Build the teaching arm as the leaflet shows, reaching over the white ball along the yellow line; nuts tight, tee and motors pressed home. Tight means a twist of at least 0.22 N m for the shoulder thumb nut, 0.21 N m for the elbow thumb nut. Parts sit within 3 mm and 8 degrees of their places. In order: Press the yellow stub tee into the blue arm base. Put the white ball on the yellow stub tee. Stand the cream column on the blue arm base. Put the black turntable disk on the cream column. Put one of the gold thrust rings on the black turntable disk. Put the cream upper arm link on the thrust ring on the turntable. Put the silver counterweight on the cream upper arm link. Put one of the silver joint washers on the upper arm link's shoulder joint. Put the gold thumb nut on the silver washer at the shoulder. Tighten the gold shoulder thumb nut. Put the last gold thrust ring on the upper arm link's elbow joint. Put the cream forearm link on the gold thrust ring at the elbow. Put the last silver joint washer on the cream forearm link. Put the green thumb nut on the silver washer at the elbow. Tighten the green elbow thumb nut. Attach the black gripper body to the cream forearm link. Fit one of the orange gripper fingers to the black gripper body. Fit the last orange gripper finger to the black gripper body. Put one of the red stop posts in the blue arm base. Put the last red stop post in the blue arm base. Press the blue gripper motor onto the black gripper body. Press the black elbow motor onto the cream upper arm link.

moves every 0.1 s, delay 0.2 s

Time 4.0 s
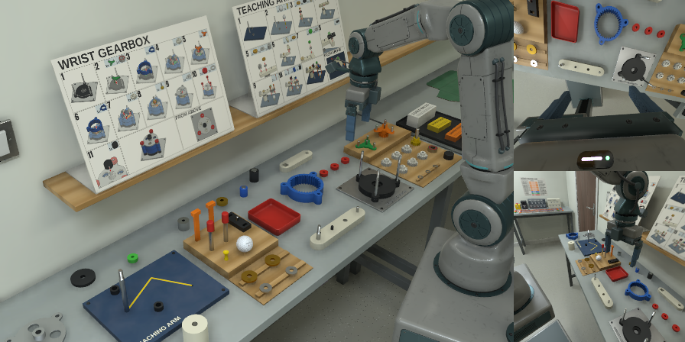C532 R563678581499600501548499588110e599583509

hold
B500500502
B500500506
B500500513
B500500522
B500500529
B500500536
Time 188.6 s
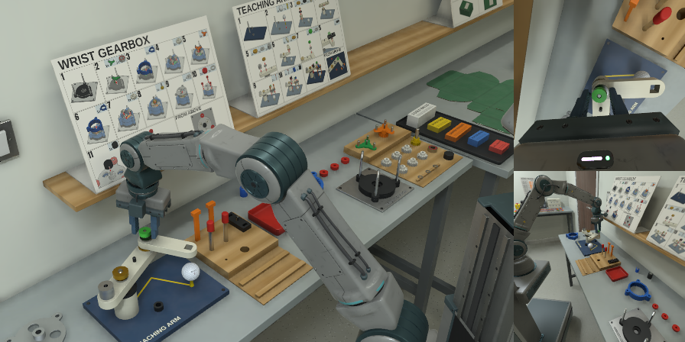C532 R431709515492599510598509485037e503626457

R501500500506439495500e510499514
R501500501506439494500
R500500501505440494500
R500500500505440495500
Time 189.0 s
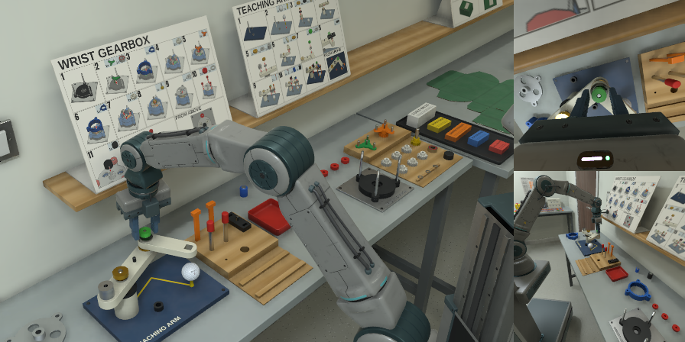C532 R432710515491599510576500565037e506626461

R500500500505439495500
R500499500505439495500
R499500500505439494500
R500500500505440495500
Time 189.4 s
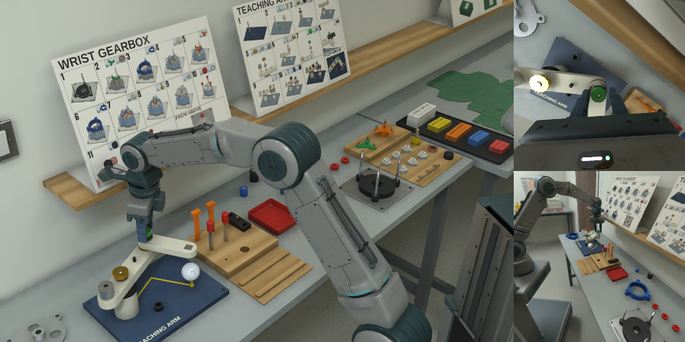C532 R432710515490599510502491600037e509626466

R500500500506440495500
R500500500506439495500
R500500500505439495500
R501500500504443495500
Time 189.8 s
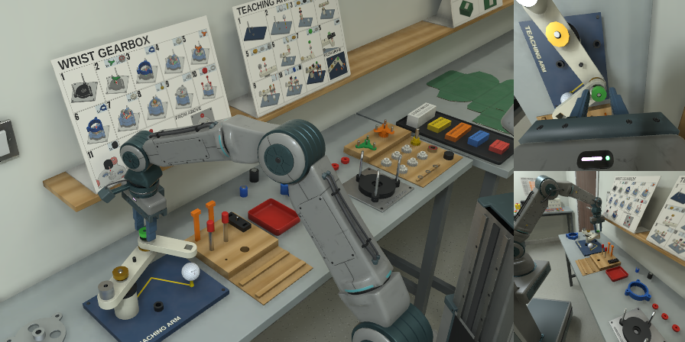C532 R432709516490599508420487558037e512627472

R501500500503463497500
hold
hold
R500500500500500500500
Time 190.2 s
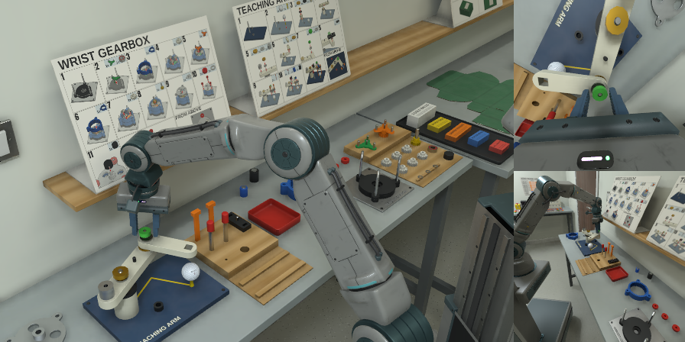C532 R432709516491599507400491499037e514628475

hold
hold
R500500500498524502486
R500500500496547504500
R501499499495560505500e495497490
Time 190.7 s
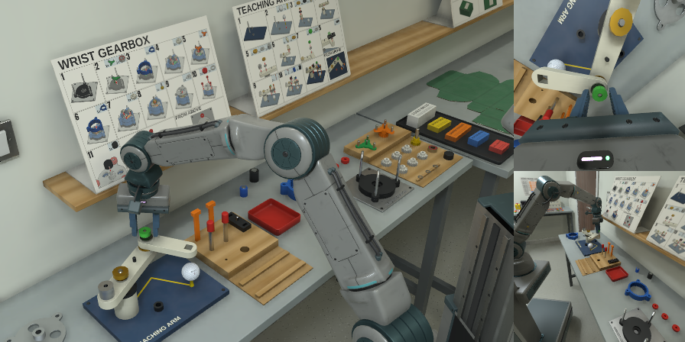C532 R432710516491599507400491498036e514628475

R500499499495561506500
R500499499495561506493
R499499499495561506504
R499499500495561506500
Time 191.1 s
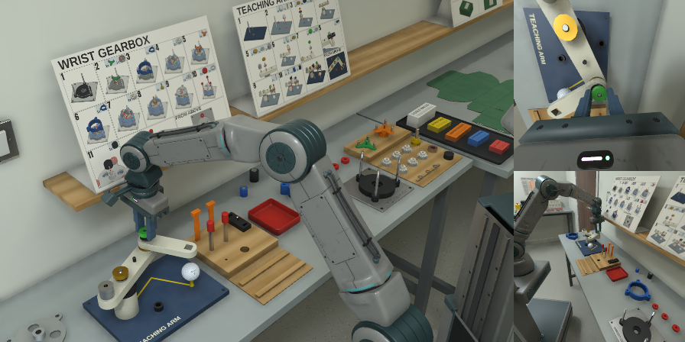C532 R433710516490599508440487579027e511627470

R499500500495561506500
R499500500495560505500
R499499500495560505500
R499499501495561506500
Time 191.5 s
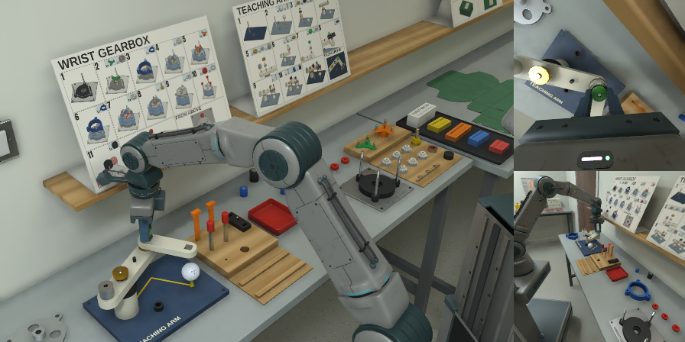C532 R432710515490599510520492598027e508626465

R499499501495561506500
R499499501495561506500
R499500502495561506500
R499500502495561507500
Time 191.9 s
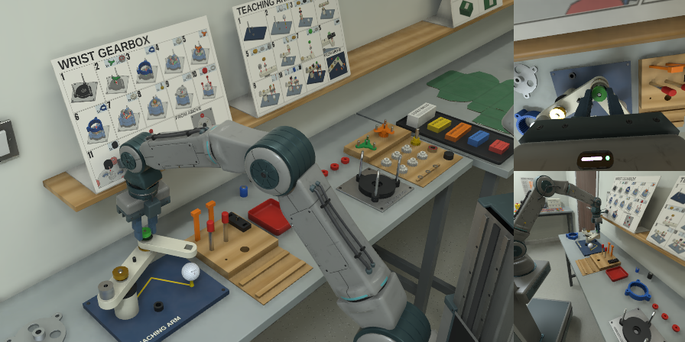C532 R432710514492599510581500558027e506626461

R500500502495561507500e496500493
R500501501495561507500
R500501501495561506500
R500501502495561506500
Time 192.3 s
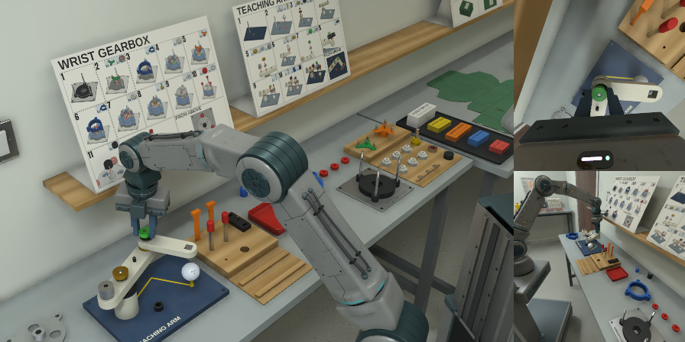C532 R431710515494599510597509477027e502627457

R501501502495561506500
R501501502496561506500
R501501501496557505500
R501501501497537503500
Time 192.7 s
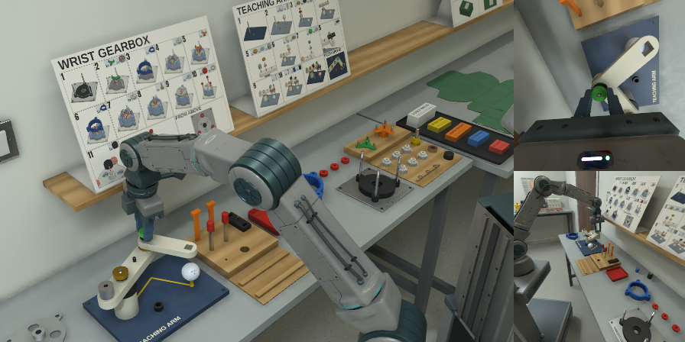C532 R431709515493599508546510412027e499628453

R502501501499515501500
hold
hold
R500500500500500500500
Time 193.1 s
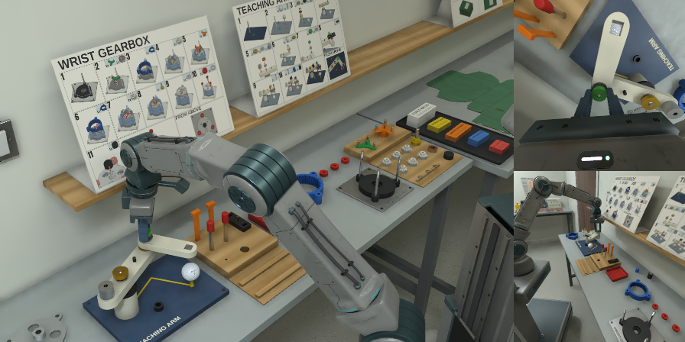C532 R431710516493599508504508400027e497629450

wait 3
R501500501503476497514
R501500501505453495510
R501500501506440495500
R500500500505439495500
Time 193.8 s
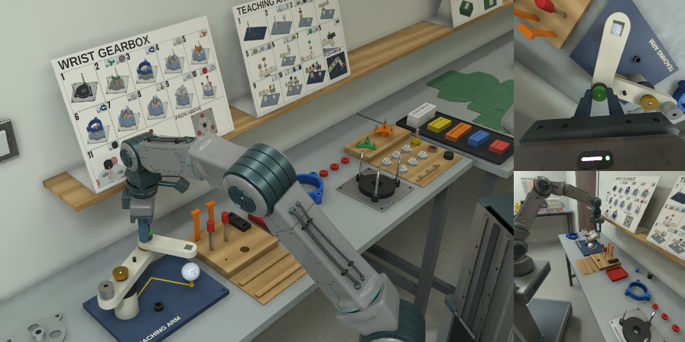C532 R431710516493599508514509401029e497629451

R500500499505439495500
R500500500505439495500
R500500500505439495500
R500500500505439494500
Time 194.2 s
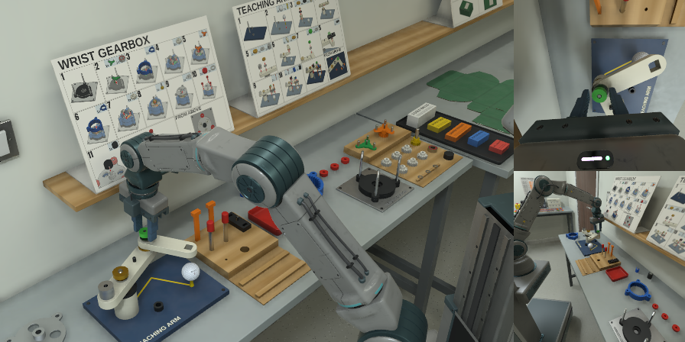C532 R431710515493599510583511446037e501627455

R500500500506440494500
R501500500506440495500
R501500500505439495500
R500500500505439494500
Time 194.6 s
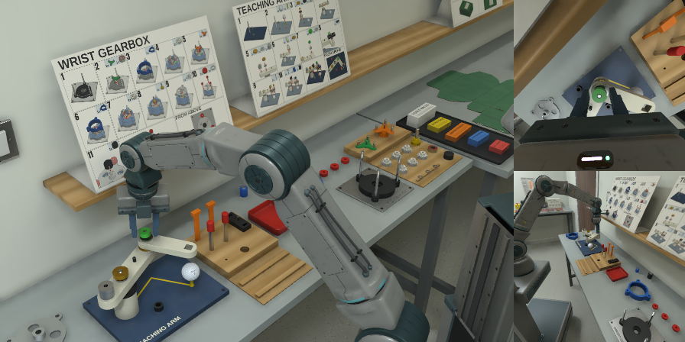C532 R431710515492599510596505527037e504626459

R499500500505440494500
R500500499505440495500
R501499500505439495500
R500499500505439495500e509501514
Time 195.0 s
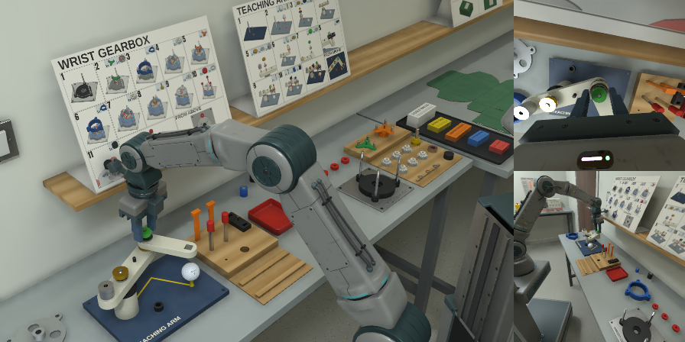C532 R432710515491599510543495590037e507626463

R500500500505439495500
R500501500505440495500
R500500500506440495500
R500500500506440495500
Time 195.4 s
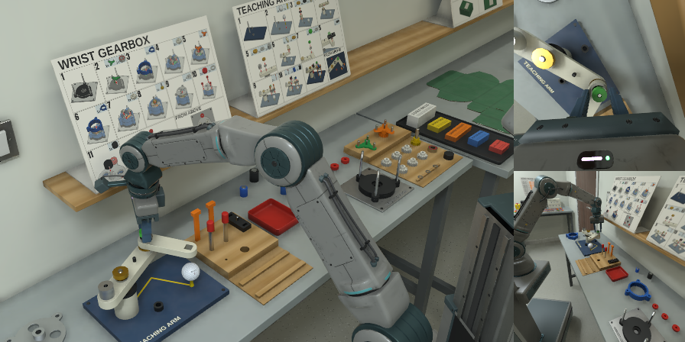C532 R432710516490599508451488586037e511627469

R500500500505439494500
R500500500505443495500
R500500500503463497500
R501500500502485499500
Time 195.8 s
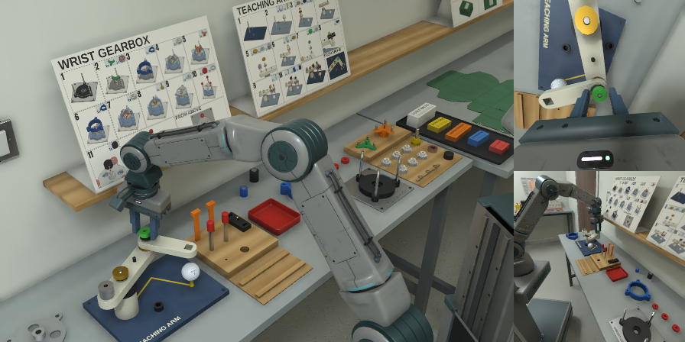C532 R432710516490599508405489529037e513627473

hold
R500500499500500500500
hold
hold
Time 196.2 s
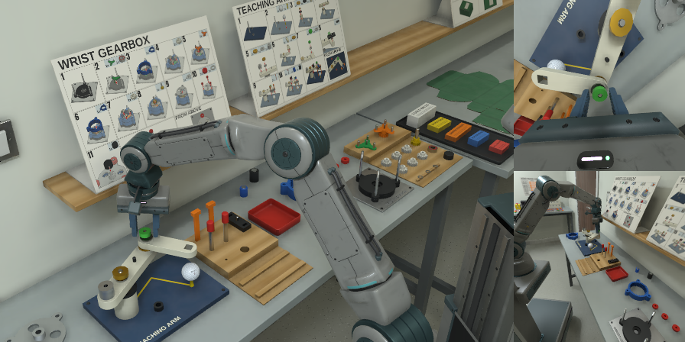C532 R432710516491599508400491496037e514628474

R500500500498524502486
R500499501496547504500
R501500500495560505500
R501500500495561506500
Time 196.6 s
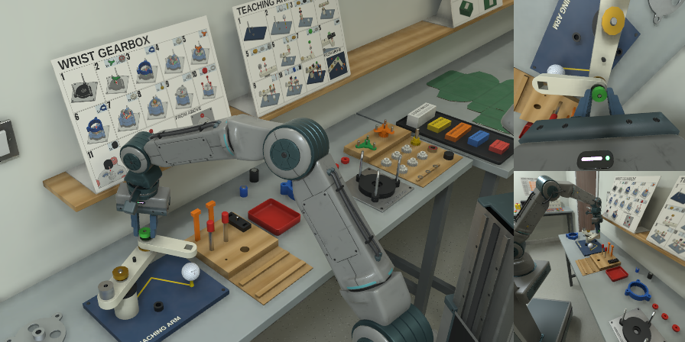C532 R432710516491599508402490517027e514627474

R500500500495561506493
R500500500495561506504e495498492
R500500500495561505500
R500500500495561505500
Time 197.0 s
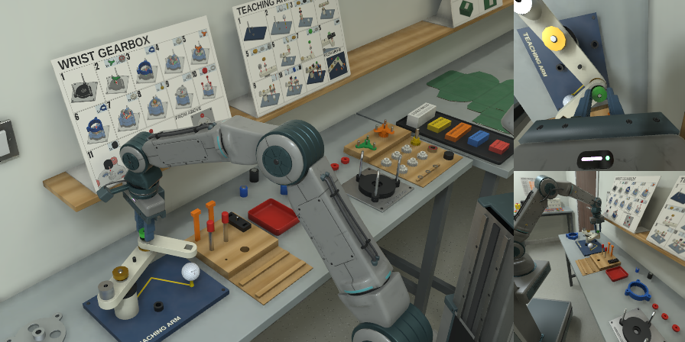C532 R432710515490599509458488590027e510626468

R500500501495561505500
R500500501495560506500
R500500501495560506500
R500499501495561506500
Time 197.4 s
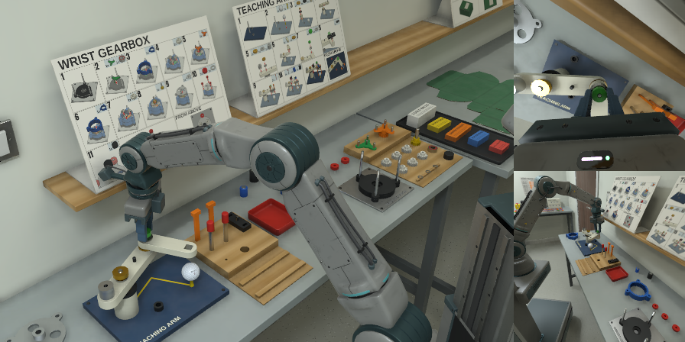C532 R432710515491599510531493595027e508626465

R500499501494561506500
R500499501494561506500
R500500501494561506500
R500500501495561506500
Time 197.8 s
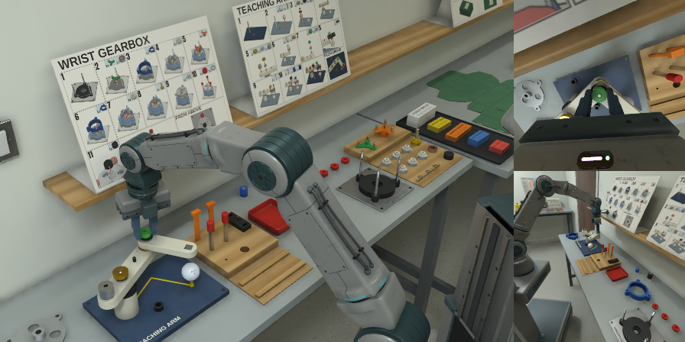C532 R431710515492599510592503540027e505626460

R500500501495561506500
R500500501496561506500
R500500501496561506500
R500500501496561506500
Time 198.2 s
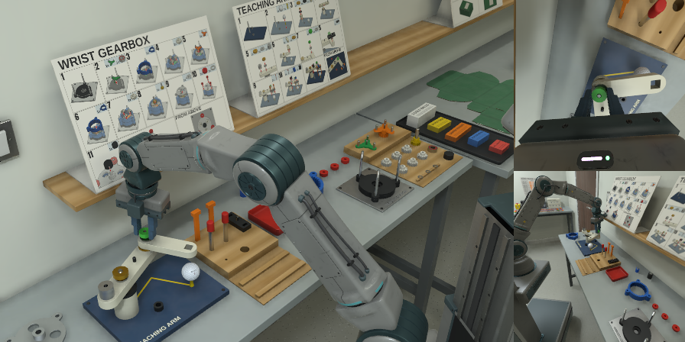C532 R431710515494599509590509457027e501627456

R500500501496560506500e495501491
R500500501496557506500
R500500501497537504500
R500500501499516502500
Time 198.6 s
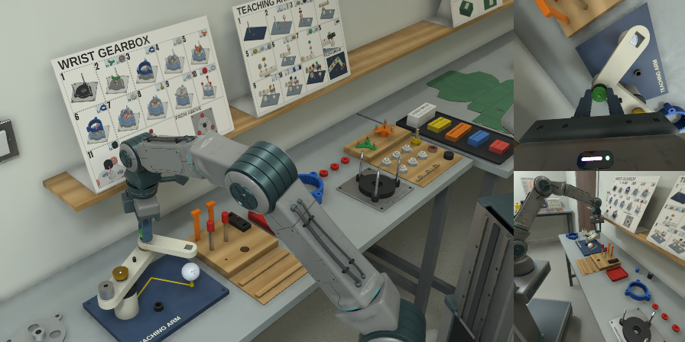C532 R431710516494599508527509404027e498628452

hold
hold
R500500501503476498514
R500500501505452496510
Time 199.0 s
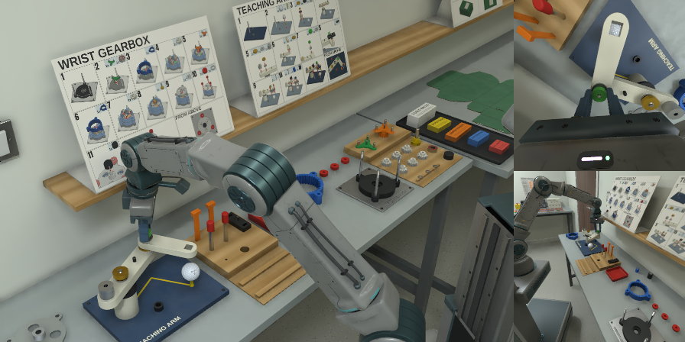C532 R431710516493599507503508400027e497629450

R501500500506439495500
R501500500505439495500
R500500500505439494500
R500499500505439494500
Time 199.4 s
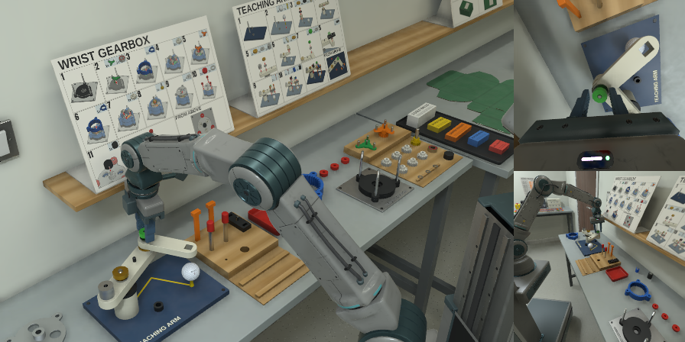C532 R431710516493599509570512429037e500627454

R500499499505439495500
R500500500505440495500
R500500500505440495500
R500500500505439495500
